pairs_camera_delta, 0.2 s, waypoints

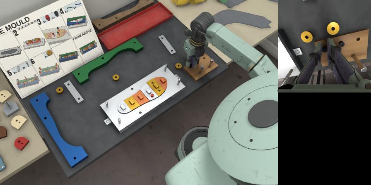R 233 -136 1231, -2 50 87, 92 -32 20, 11. Base. Camera 1038, 2 -50 -87

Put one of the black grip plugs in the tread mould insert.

position x=+1 y=-9 z=-14 rotation rx=+0.0 ry=+0.1 rz=+0.0 grip=-11 | base forward=+0 left=+0 turn_left=+0.0
